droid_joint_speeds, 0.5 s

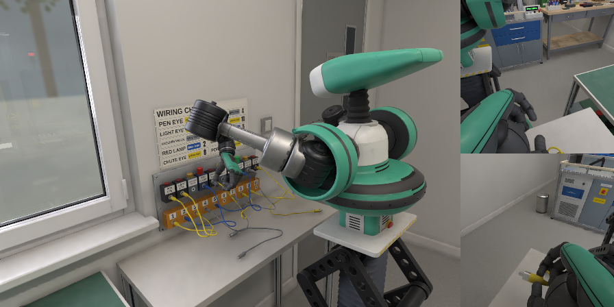R joints 100 30 -125 78 -79 107 42, 449 -305 143, 12 -51 -85, -98 -19 -2, 1, tips 18 37 105, 18 60 107, 6 45 63, -10 43 56, -22 41 51. L joints 122 35 -126 100 -57 112 66, 373 251 279, 7 53 -84, 100 1 9, 13, tips 18 -27 106, 17 -67 107, 7 -43 74, -10 -40 66, -21 -39 59. Torso joints 319. Base. Camera -371 810 666, 74 -61 -27, -65 -76 -5

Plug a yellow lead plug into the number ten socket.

[0.09, 0.05, -0.06, 0.29, -0.33, -0.19, -0.27, 1.00, 0.000, 0.000, 0.000, 0.000, 0.000, 0.000, 0.000, 0.000, 0.000, 0.000, 0.000, 0.000, 0.000, 0.000, 0.000, 0.00, 0.00, 0.00, 0.00, 0.00, 0.00, 0.00, 0.87, 0.000, 0.000, 0.000, 0.000, 0.000, 0.000, 0.000, 0.000, 0.000, 0.000, 0.000, 0.000, 0.000, 0.000, 0.000, 0.000, 0.000, 0.000, 0.000]
